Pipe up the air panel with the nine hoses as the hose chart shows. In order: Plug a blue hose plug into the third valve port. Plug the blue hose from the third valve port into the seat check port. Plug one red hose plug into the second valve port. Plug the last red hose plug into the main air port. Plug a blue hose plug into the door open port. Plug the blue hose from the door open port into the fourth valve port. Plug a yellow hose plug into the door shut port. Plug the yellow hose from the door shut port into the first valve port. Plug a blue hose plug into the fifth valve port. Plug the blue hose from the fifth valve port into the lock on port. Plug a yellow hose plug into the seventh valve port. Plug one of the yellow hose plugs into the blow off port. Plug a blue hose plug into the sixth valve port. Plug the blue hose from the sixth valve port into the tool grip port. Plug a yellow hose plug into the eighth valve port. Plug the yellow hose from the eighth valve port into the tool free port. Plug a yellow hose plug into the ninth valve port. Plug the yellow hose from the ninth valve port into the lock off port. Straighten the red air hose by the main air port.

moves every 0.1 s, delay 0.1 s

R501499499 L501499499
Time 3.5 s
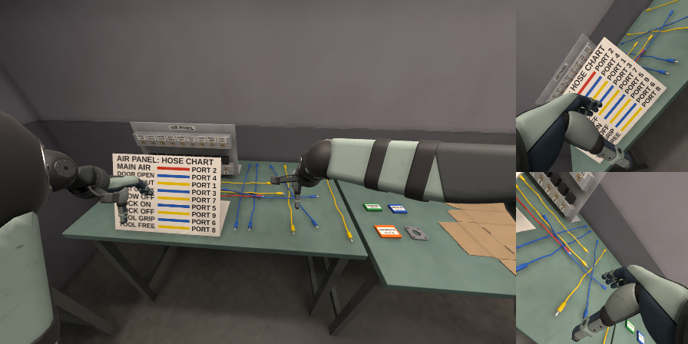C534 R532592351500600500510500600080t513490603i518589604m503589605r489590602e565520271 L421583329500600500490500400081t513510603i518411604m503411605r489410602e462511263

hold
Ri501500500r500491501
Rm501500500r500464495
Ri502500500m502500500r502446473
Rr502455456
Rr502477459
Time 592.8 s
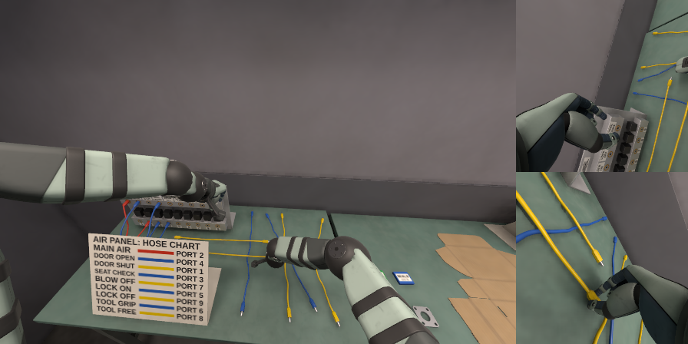C534 R521690353514599501504498600003t513527605i513549606m505536562r492534555e551592298 L467603350478596515460506408017t513481605i513440605m505463562r492466555e428520275

Rt501512497i501490497m500500497
Rt501512496m500500497r500500498
Rr500500498
hold
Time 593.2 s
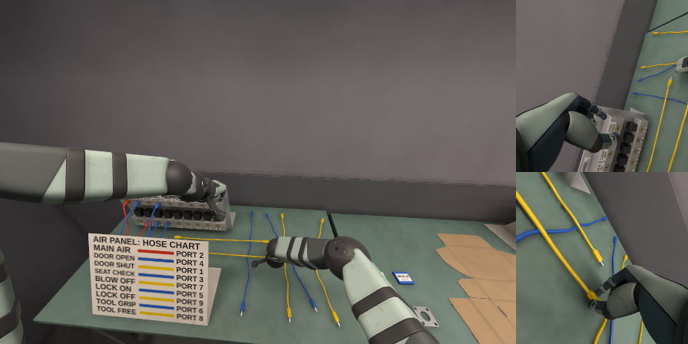C534 R521689354514599501504498600002t512528604i513548606m505537558r492534552e551592298 L467603350478596515460506408017t513481605i513440605m505463562r492466555e428520275

Rm500500497r500500498
hold
Rt502511497r500500498
Rm500501498r500501498
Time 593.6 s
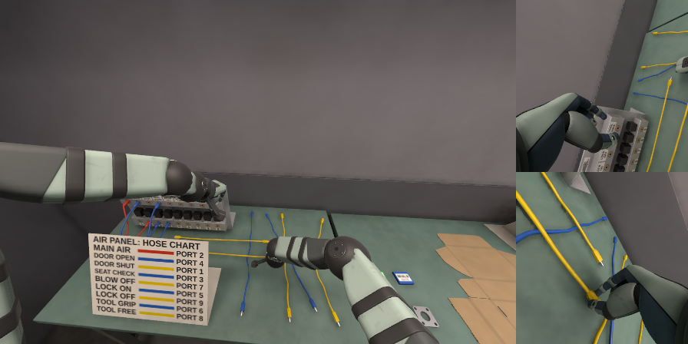C534 R521689354514599501504498600002t512528604i513549606m505537555r492534550e551592298 L467603350478596515460506408017t513481605i513440605m505463562r492466555e428520275

hold
hold
hold
R502500499m500500499r500501499
hold
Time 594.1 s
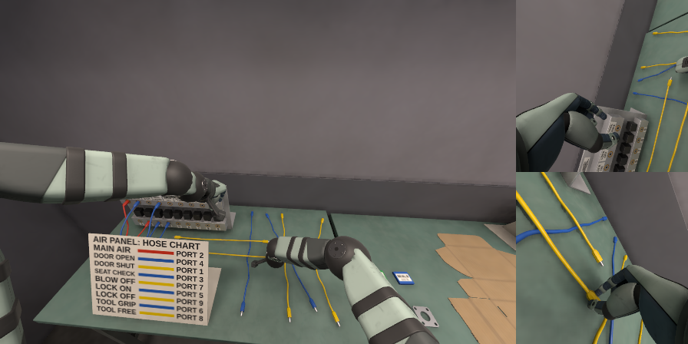C534 R521689354514599501504498600003t513528604i513548606m505538553r492535548e551592298 L467603350478596515460506408017t513481605i513440605m505463562r492466555e428520275

hold
Rt501511497i501491497
Rt501505499i501496499
Rt500499500i500501500
hold
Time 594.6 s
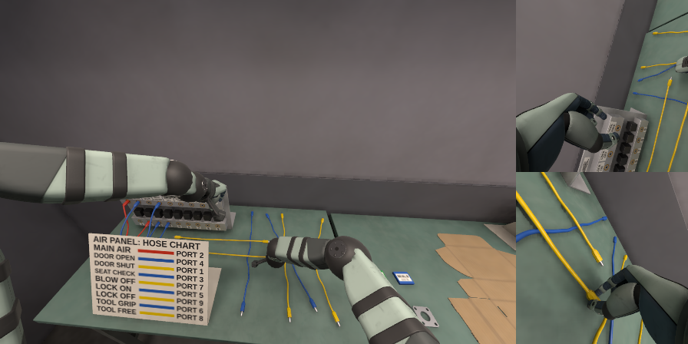C534 R521689354514599501504498600004t513527605i513549606m505538553r492536547e551592298 L467603350478596515460506408017t513481605i513440605m505463562r492466555e428520275

Rt500499500i500501500
Rt500499500
Rt500498500i500502500
Rt500494499i499507499m500500502r500499501
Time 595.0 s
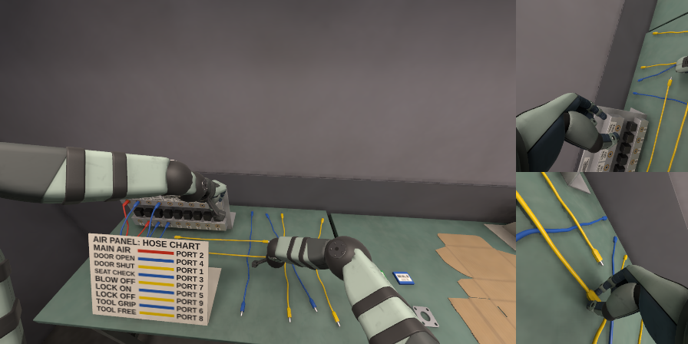C534 R521690354514599501504498600006t513525605i513550606m505538552r492536547e551592298 L467603350478596515460506408017t513481605i513440605m505463562r492466555e428520275

Rm500500503r500499504
Rt500498500i499505500m500499503
Ri500501500m500499506r500500505
Rm500500503r500499505
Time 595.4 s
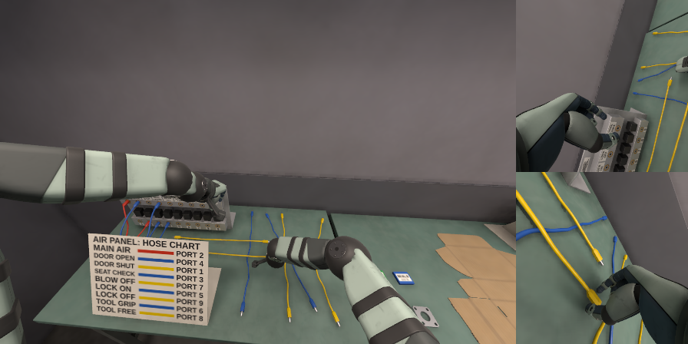C534 R521690353514599501504498600013t513521604i513557605m505537556r492535551e551592298 L467603350478596515460506408017t513481605i513440605m505463562r492466555e428520275

Rt500501500m500500502
Rm500500502
Rm500500502r500500501
hold
Rm500500502
R501500499m500500502
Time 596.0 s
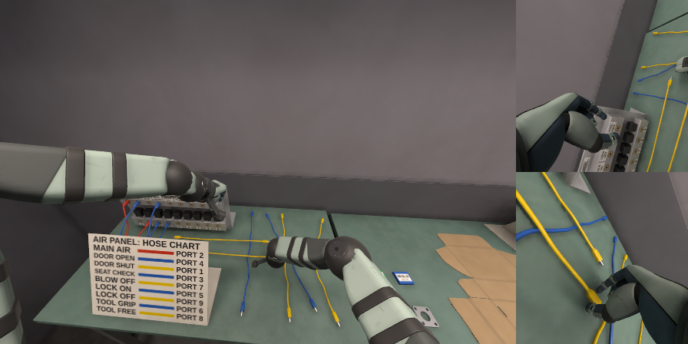C534 R521690354514599501504498600012t513522604i513556605m505537560r492534555e551592298 L467603350478596515460506408017t513481605i513440605m505463562r492466555e428520275

hold
R500501498m500500502
Rm500500501
hold
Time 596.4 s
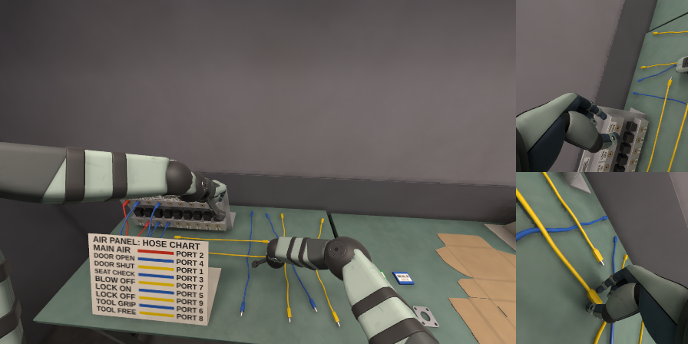C534 R521690353514599501504499600011t513522604i513556605m505536562r492534555e551592298 L467603350478596515460506408017t513481605i513440605m505463562r492466555e428520275

R501499499
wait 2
Rt500504500i500497500
Rt500505500i500496500
Ri500496500
Rt499504500i500496500
Rt499504500i500496500
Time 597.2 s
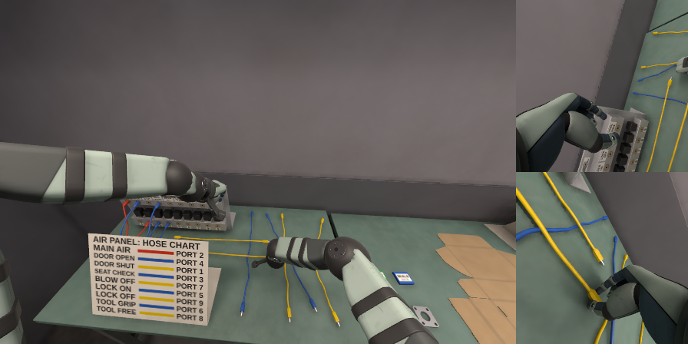C534 R521690353514599501504498600005t513527604i513553605m505536562r492534555e551592298 L467603350478596515460506408017t513481605i513440605m505463562r492466555e428520275

Rt500504500i501495500
Rt500502499i500498499
Rt501506498i501494498m500500499r500500499
Rt501510496i501490496m500500497r500500497
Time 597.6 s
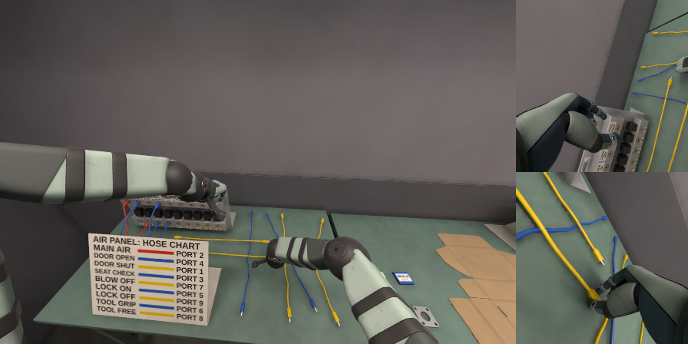C534 R521690353514599501504498600003t513528605i513551605m505537562r492534555e551592298 L467603350478596515460506408017t513481605i513440605m505463562r492466555e428520275

hold
Rt501510497i502490497m500500497
Rm500500497r500500498
Rr500500498
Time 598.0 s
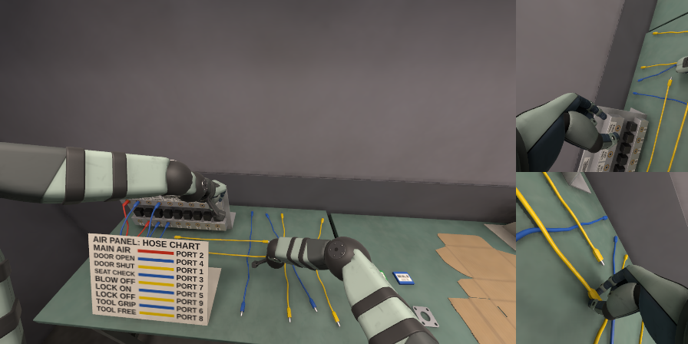C534 R521690353514599501504498600002t513529604i513550605m505537559r492534552e551592298 L467603350478596515460506408017t513481605i513440605m505463562r492466555e428520275

Rm500500497r500500498
hold
Rm500500497r500500498
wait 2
R501496499m500501498r500501498 L502500499500499500500
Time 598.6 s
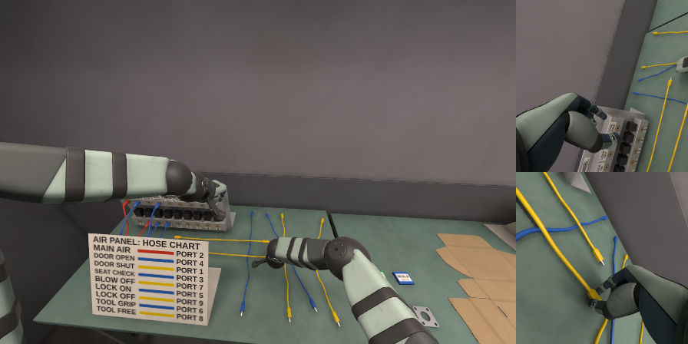C534 R521690353514599501504498600002t513529604i514550605m506537554r492534549e551592298 L467603350478596515460506408017t513481605i513440605m505463562r492466555e428520275

R502492499 L504501500
R503488499 L507504501500498499500
R504486499 L509508502499497499500
R507486498500500498500r499501499 L511511502499496499500
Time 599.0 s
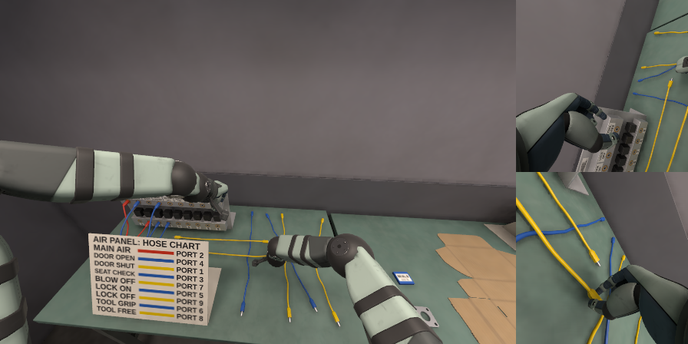C534 R522687354514599501504498600002t513529604i514550605m506538553r492535547e552590298 L469604351479597515462506407017t513481605i513440605m505463562r492466555e430520276

R511487498500500496500 L512513502499495498500
R515488497499501494500 L512514502499494498500
R519489498499501493500 L511515502499495498500
R521491497500500493500 L510516502499495499500
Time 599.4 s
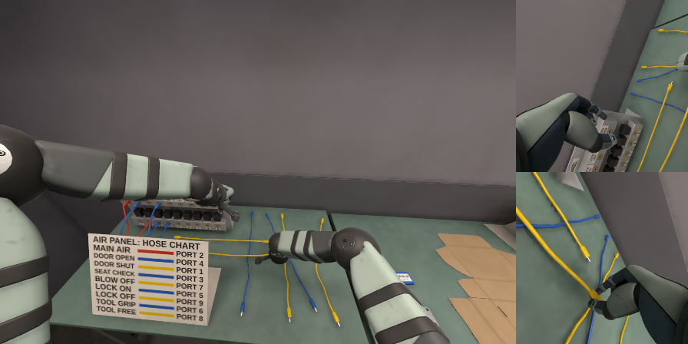C534 R527682353520598500505499600002t513529604i514550605m506538553r491536546e553585299 L473610352480597511470505405017t513481605i513440605m505463562r492466555e436522281

R523492497500500493500 L509515503499495498500
R524493497500501493500 L508515502499495498500
R523495497499501494500 L507515501500495498500
R521496497500500496500 L505515501500495499500
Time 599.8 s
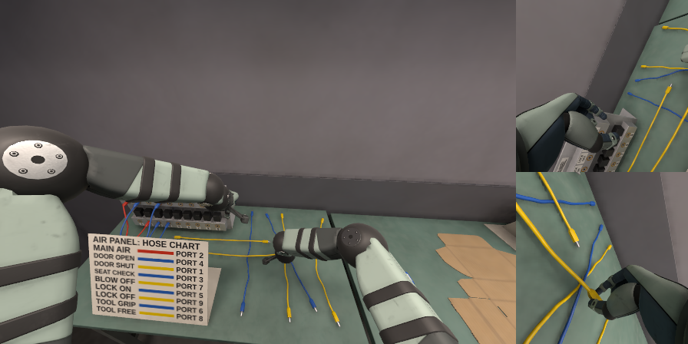C534 R537679352530595500505498600002t513529604i514550605m506538553r491536546e556582299 L477617353482598508477504403017t513481605i513440605m505463562r492466555e441525286

R521497497500500498500 L503516501499495499500
R521498497500500499500 L502516501499496499500
R521498497500500499500t502510497 L501517501
R521498497 L500517501500499499500
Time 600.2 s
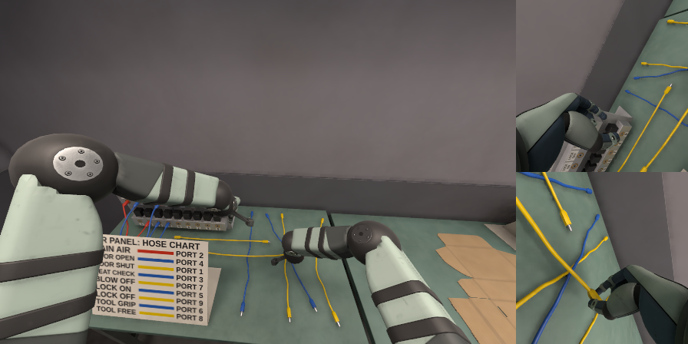C534 R546678352533594500505498600002t513529604i514550605m506538553r491536546e562579299 L478625355483598506483503401017t513481605i513440605m505463562r492466555e445530291

R521498496e517499498 L500517500500498499500
R521498497500500499500 L500517500e503513511
R521498497 L501516500500499500500
R521497497e515497497 L500515500500499499500
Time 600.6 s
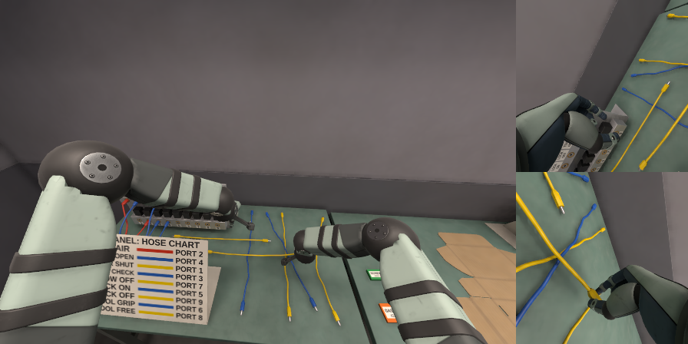C534 R554677351534594500505498600002t513529604i514550605m506538553r491536546e567578298 L478631355484599505485503401017t513481605i513440605m505463562r492466555e446534294

R521501495 L500519499500498499500e504515510
R521498497500500499500 L500517500
R521497497 L500516500500499500500
R521501495e516501496 L500520499499499500500
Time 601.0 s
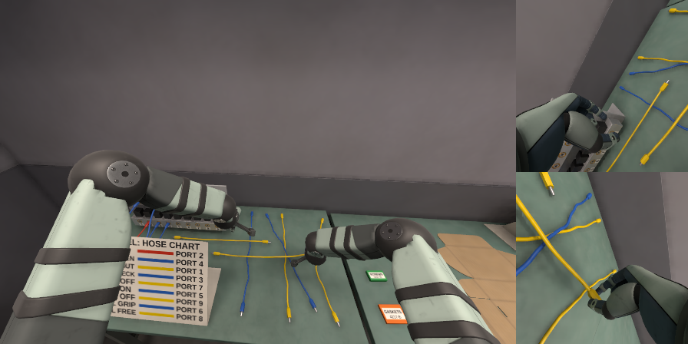C534 R564677350535594500505499600002t513529604i514550605m506538553r491536546e574575297 L478640356485599505487503401017t513481605i513440605m505463562r492466555e448540299

R522498497 L500517500500498499500
R522499496500500499500 L500518500
R522499497 L500518500500498500500
R522499497 L499518499
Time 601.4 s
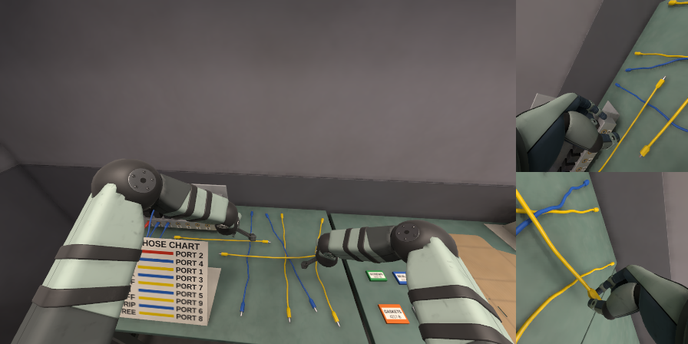C534 R574677349536593500505498600002t513529604i514550605m506538553r491536546e581574295 L478648356485599504490502401017t513481605i513440605m505463562r492466555e450546302

R521498497 L500518499500499499500
R519498496500500499500 L500516499500499499500
R516499497 L500513499
R511499498 L499509499500499500500
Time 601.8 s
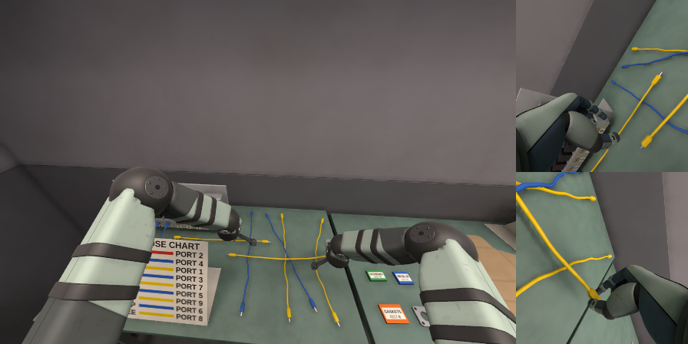C534 R582677348537593500505498600002t513529604i514550605m506538553r491536546e585573293 L478655356486599503491502400017t513481605i513440605m505463562r492466555e451551304

R508499499 L499507499
R504499499
hold
hold
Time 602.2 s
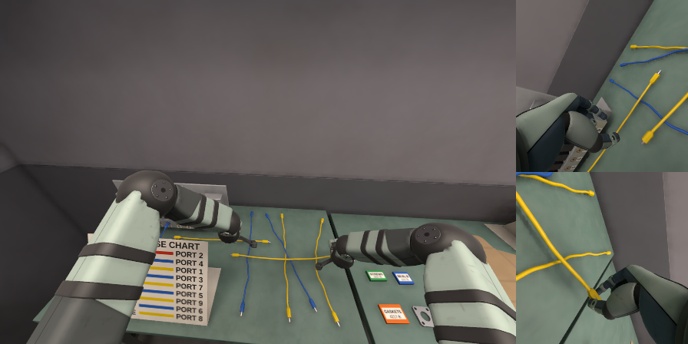C534 R584677348537593500505498600002t513529604i514550605m506538553r491536546e586572292 L478657356486599503492502400017t513481605i513440605m505463562r492466555e452553305

hold
hold
R499498499
R498498499
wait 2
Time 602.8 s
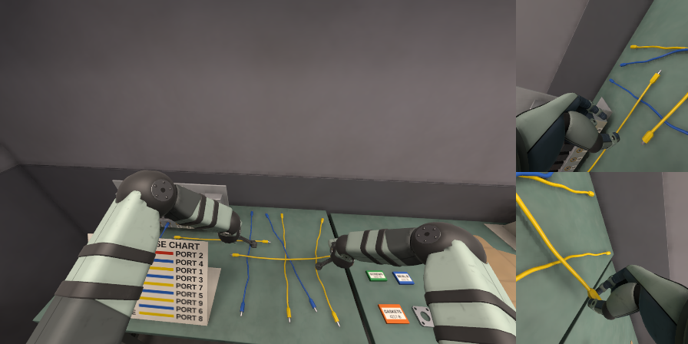C534 R584677348537593500505498600002t513529604i514550605m506538553r491536546e586572292 L478657356486599503492502400017t513481605i513440605m505463562r492466555e452552305

hold
L499503498
L498508497500499499500
L497512497
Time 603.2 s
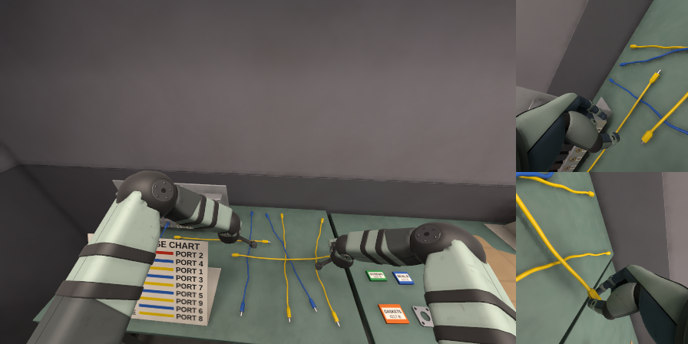C534 R584677348537593500505498600002t513529604i514550605m506538553r491536546e586572292 L478658356486599503492502400017t513481605i513440605m505463562r492466555e452553305

L496515498500499500500
L496520497500499500500
L497524497500498500500
L498526497500498500500
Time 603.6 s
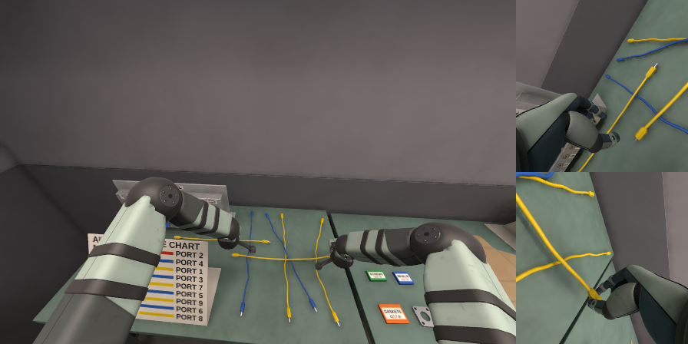C534 R584677348537593500505498600002t513529604i514550605m506538553r491536546e586572292 L476667355486599502494502400017t513481605i513440605m505463562r492466555e453560307

L498526497500498500500
L498525498
L499525498
L500522499
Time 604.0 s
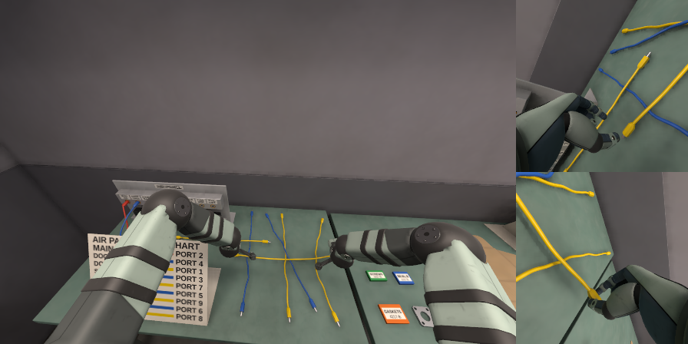C534 R584677348537593500505498600002t513529604i514550605m506538553r491536546e586572292 L476678355486599502496501400017t513481605i513440605m505463562r492466555e455569309

L499518499
L499513499
L499510499
hold
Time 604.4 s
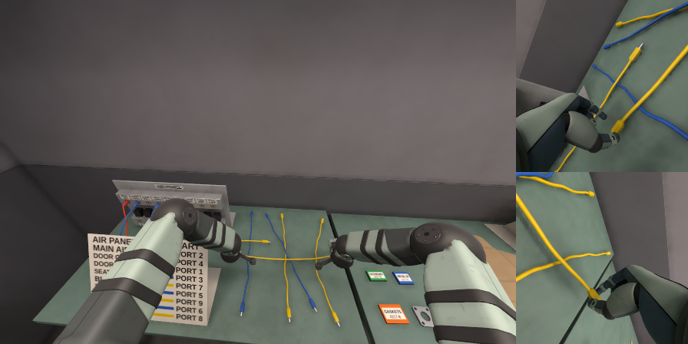C534 R584677348537593500505498600002t513529604i514550605m506538553r491536546e586572292 L476684355486599502496501400017t513481605i513440605m505463562r492466555e456574309

L499501499
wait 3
L499500498
L500501498
L500502498
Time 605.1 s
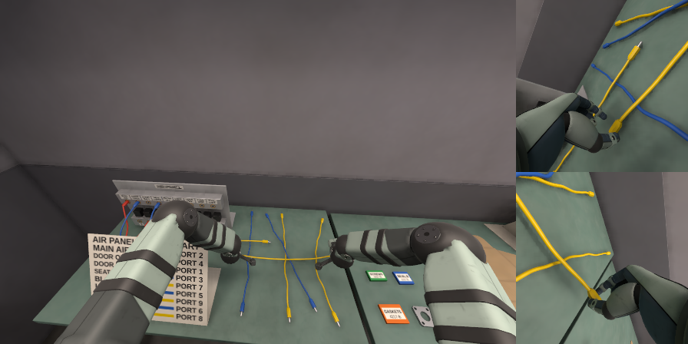C534 R584677348537593500505498600002t513529604i514550605m506538553r491536546e586572292 L476685355486599502496502400017t513481605i513440605m505463562r492466555e456576309

L500502499500501500500
L499503499
L499504499500501500500
L499504499
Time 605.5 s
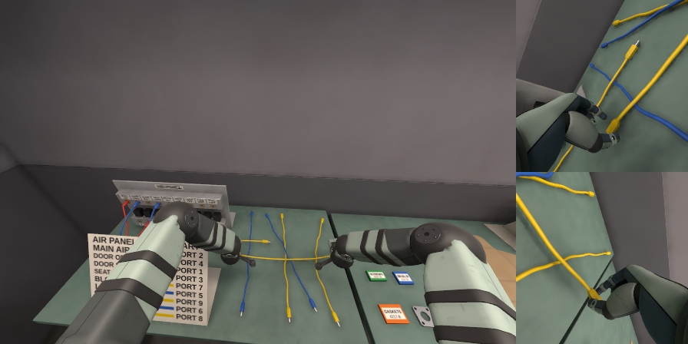C534 R584677348537593500505498600002t513529604i514550605m506538553r491536546e586572292 L476687355486599502495501400017t513481605i513440605m505463562r492466555e456577309

L499504499500501500500
L500504498
L500503498
L499503499
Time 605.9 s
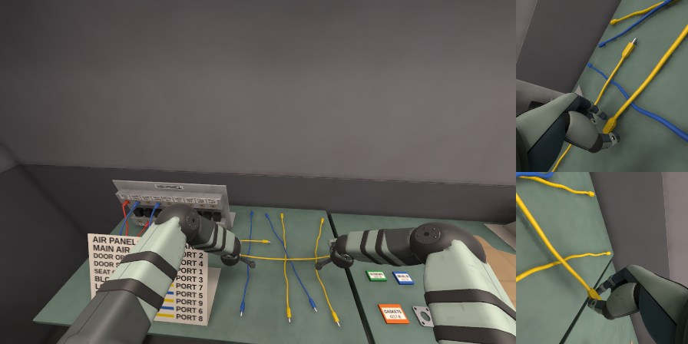C534 R584677348537593500505498600002t513529604i514550605m506538553r491536546e586572292 L476689354486599502494501400017t513481605i513440605m505463562r492466555e456578309

L499502499
L500502499
hold
hold
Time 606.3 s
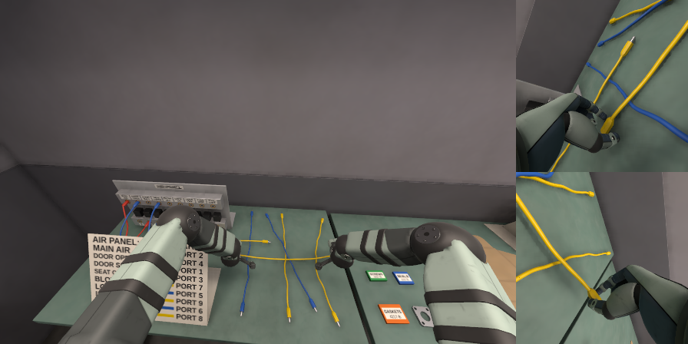C534 R584677348537593500505498600002t513529604i514550605m506538553r491536546e586572292 L476690355486599502494501400017t513481605i513440605m505463562r492466555e457580309

hold
Lt500496500i500503500
Lt500495500i500504500
Li500504500
Lt500495500i500505500
Li500505500
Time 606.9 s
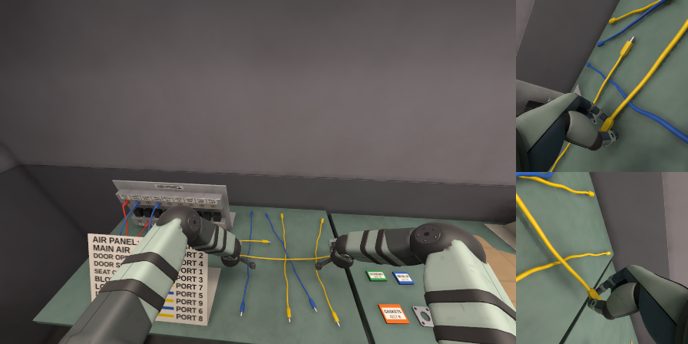C534 R584677348537593500505498600002t513529604i514550605m506538553r491536546e586572292 L476690354486599502494501400011t513477605i513443605m505463562r492466555e457580309

Lt499496500i500505500
Lt499496500i500505500
Lt499495500i500505500
Lt500495500
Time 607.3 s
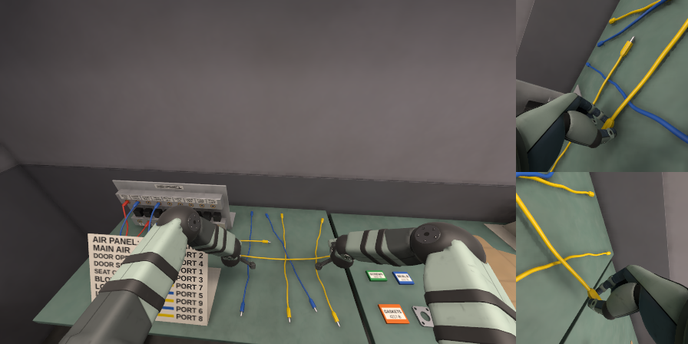C534 R584677348537593500505498600002t513529604i514550605m506538553r491536546e586572292 L476690354486599502494501400004t512473605i513449606m505463562r492466555e457580309

Lt501496499i501504499
Lt501492497i501508497m500500498r500500498
Lt501489496i502511496m500500497
Lr500500497
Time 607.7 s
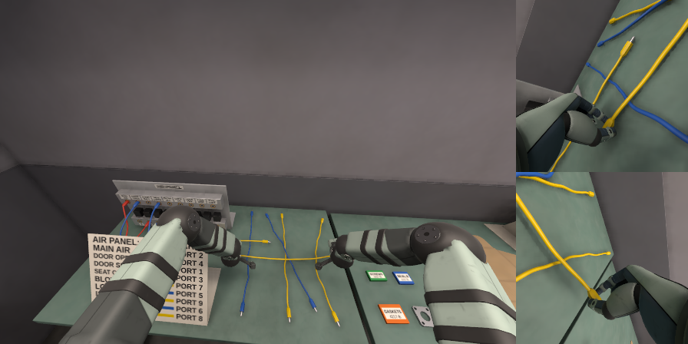C534 R584677348537593500505498600002t513529604i514550605m506538553r491536546e586572292 L476690355486599502494501400003t513472605i513450606m505463562r492466554e457580309

Lt501488496i502512496m500500497
Lm500500497r500500498
Lr500500498
hold
L499499499m500500497r500500498
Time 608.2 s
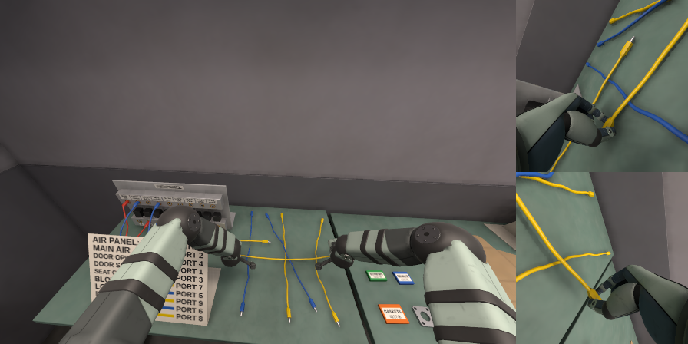C534 R584677348537593500505498600002t513529604i514550605m506538553r491536546e586572292 L476690354486599502494501400002t513471604i513450605m505463557r492466551e457580309

hold
Lr500500498
Lm500500498r500499498
R498497499t502509497i501489496 L500496499
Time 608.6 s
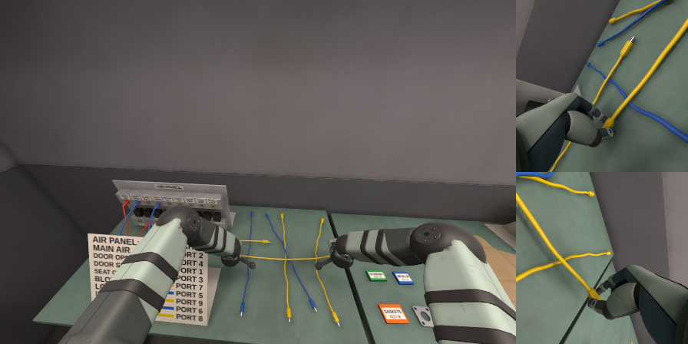C534 R584677348537593500505498600002t513529604i514550605m506538553r491536546e586572292 L476690354486599502494501400002t513471604i513450605m505463555r492466549e457580309

R496492499 L500491499
R493486499 L501484499
R491482499 L501477499501501500500m500499499r500499499
R490476499500498499500e500486498 L503471498502503502500e497478499
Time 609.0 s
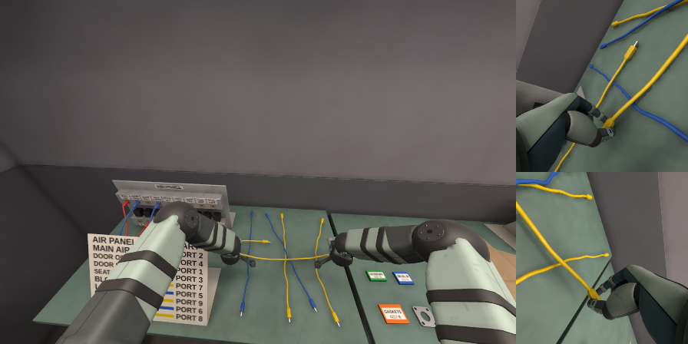C534 R582673348537593500505498600003t514528604i513550605m506538553r491536546e586570292 L476686354486599502494501400002t513471604i513450605m505463554r492465548e456577309

R488469498501494497500 L504464498503506504500
R489466496502491496500 L506461497503508506500
R490465495502491496500 L507459497504509507500
R492465494502491496500 L508460496504510507500
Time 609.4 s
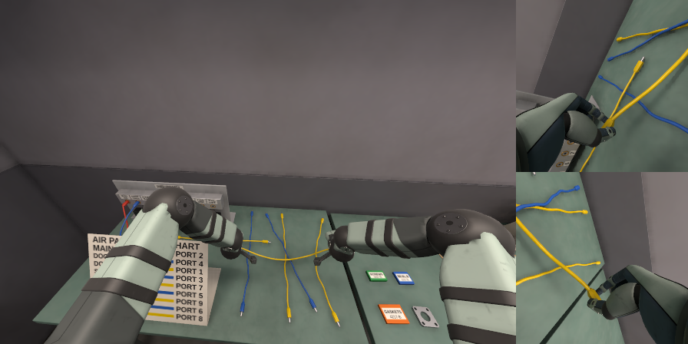C534 R578661347540591505496497600003t514528604i513550605m506538553r491536546e586561290 L478671354480598508484505401003t513471604i513450605m505462553r492464547e457565308

R492465494502491496500 L507460497504510507500
R492465493502491496500 L505460497504509507500
R491464494502492496500e504477487 L503460497504509507500
R491464494501493496500 L501461497503508507500
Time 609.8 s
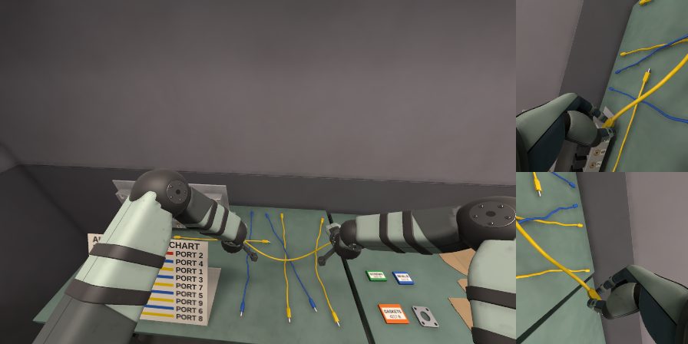C534 R575646346544589513482494598003t514528604i513550605m506538553r491536546e587549286 L481654354472594517470508405003t513471604i513450605m505462553r492464547e459551304

R491464495501494497500t500510497 L500460497503507506500
R491465495501494497500 L498460496503507505500
R491464495501494497500 L497459495503507505500
R490465494501494498500 L497460493502506505500e489473481
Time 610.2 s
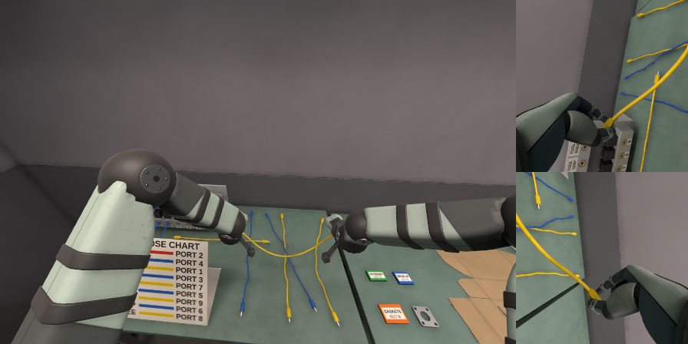C534 R571629344547586520472493596002t514528604i513550605m506538553r491536546e588537277 L480635353466590526458510410003t513471604i513450605m505462553r492464547e458534294

R490465494501495498500 L496460492502506505500
R490465495501495497500 L495460492503506505500
R489465494501494497500 L495461492503506504500
R488466493501495498500 L494461492502506504500
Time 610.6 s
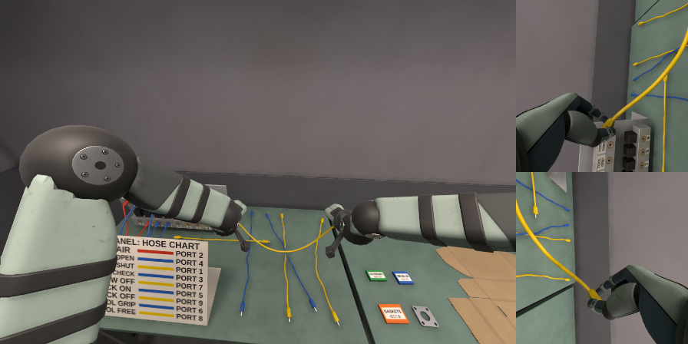C534 R567615342548584525464493593002t514528604i513550605m506538553r491536546e588528270 L479618350462587532449510414003t513471604i513450605m505462553r492464547e453523285

R489466492501496498500e500486483 L493462492502505504500
R488466491501497498500 L491462492502504504500
R487467491500497499500 L489462491502504503500
R486470491500497499500 L488465491501504503500
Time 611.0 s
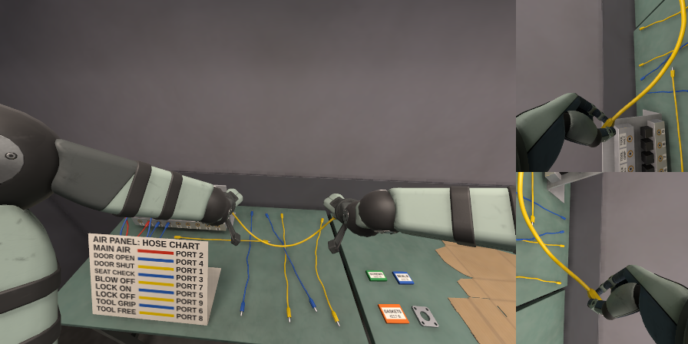C534 R563602340549582529459493591002t514528604i513550605m506538553r491536546e587523264 L476604348460584537444509418003t513471604i513450605m505462553r492464547e448516276

R487474492501497499500 L488470492501503502500
R490479494501498499500 L491477493501502502500
R493485496500499499500 L493483495501502501500
R497491497 L496489497500501501500
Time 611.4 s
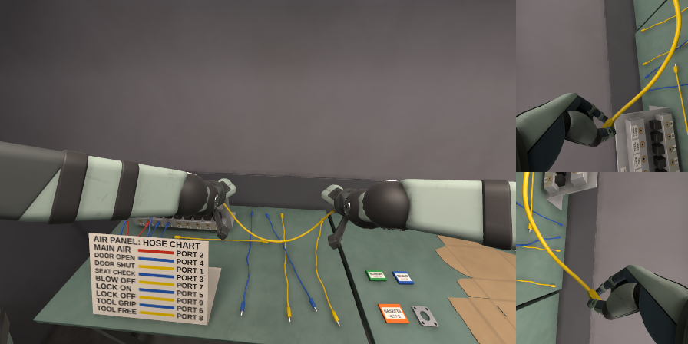C534 R558592337549582531456492589002t514528604i513550605m506538553r491536546e586518257 L472593345459582540440509421003t513471604i513450605m505462553r492464547e441511266

R499496498
Rt500509497
R500499499500499500500
L500499498
